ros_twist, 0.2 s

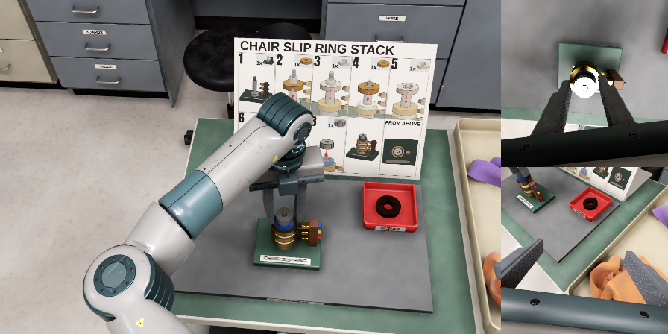R 637 28 191, 34 66 -67, 75 -62 -23, 128. L 645 446 125, 0 0 -100, 43 -90 0, 43. Camera 72 284 1013, 58 23 -78, 31 -95 -5

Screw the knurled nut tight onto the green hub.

right_twist: {linear: {x: 0.000, y: 0.000, z: 0.000}, angular: {x: 0.00, y: 0.00, z: 0.00}}
right_gripper: {position: 0.128}
left_twist: {linear: {x: -0.001, y: -0.004, z: -0.005}, angular: {x: -0.01, y: 0.00, z: 2.00}}
left_gripper: {position: 0.043}
